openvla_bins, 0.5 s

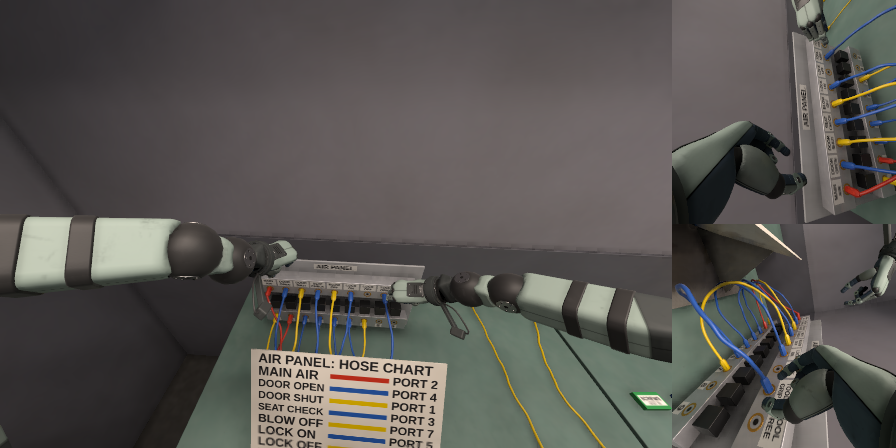R 169 209 615, -4 45 89, -99 -16 3, 17, tips 12 19 104, 13 60 106, 6 37 62, -8 34 56. L -131 106 530, -28 50 82, -71 47 -53, 17, tips 12 -19 105, 13 -60 105, 5 -36 62, -8 -34 55. Base. Camera 1594, 0 -82 -58

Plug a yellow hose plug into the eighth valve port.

169 133 121 111 138 137 54 128 128 128 128 128 128 128 128 128 128 128 128 128 128 128 128 128 128 55 128 128 128 128 128 128 128 128 128 128 128 128 128 128 128
